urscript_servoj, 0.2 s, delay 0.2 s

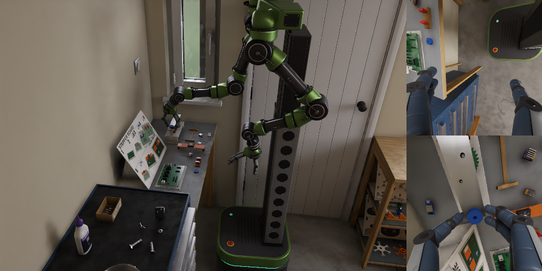R joints -2 8 77 -12 -49 -160, 567 -216 924, -4 1 -100, -97 22 4, 37, tips 0 -28 145, 12 26 146, -12 26 146. L joints -9 -54 120 4 -83 1, 114 201 927, 38 -11 -92, -92 8 -39, 126, tips 0 75 145, 12 -74 147, -12 -74 147. Torso joints 841. Base. Camera 201 1791 2083, 7 -85 -52, -100 -8 0
servoj([-0.0431, 0.1384, 1.3454, -0.2172, -0.8578, -2.7865]) # right
rq_move(180) # right
set_thumb([0.000, -0.028, 0.145]) # right
set_index([0.012, 0.026, 0.146]) # right
set_middle([-0.012, 0.026, 0.146]) # right
servoj([-0.1589, -0.9494, 2.0966, 0.0737, -1.4423, 0.0091]) # left
rq_move(0) # left
set_thumb([0.000, 0.075, 0.145]) # left
set_index([0.012, -0.074, 0.147]) # left
set_middle([-0.012, -0.074, 0.147]) # left
set_torso([0.841])
set_base([0.000, 0.000, 0.0000])

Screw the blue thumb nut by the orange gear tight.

servoj([-0.0478, 0.1377, 1.3470, -0.2469, -0.8678, -2.7345]) # right
rq_move(196) # right
set_thumb([0.000, -0.025, 0.145]) # right
set_index([0.012, 0.022, 0.146]) # right
set_middle([-0.012, 0.023, 0.146]) # right
servoj([-0.1599, -0.9495, 2.0966, 0.0738, -1.4421, 0.0101]) # left
